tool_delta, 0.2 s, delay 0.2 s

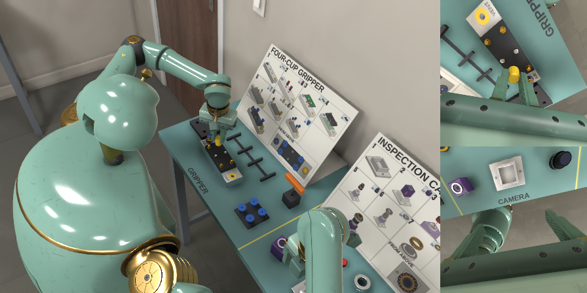R 184 832 372, -1 100 -1, 50 0 -87, 110. L -5 922 897, 0 100 1, -93 0 37, 20. Base. Camera 1828, 0 73 68, 100 0 0

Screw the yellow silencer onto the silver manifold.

R500500500 L544455500500501402481 B500500500
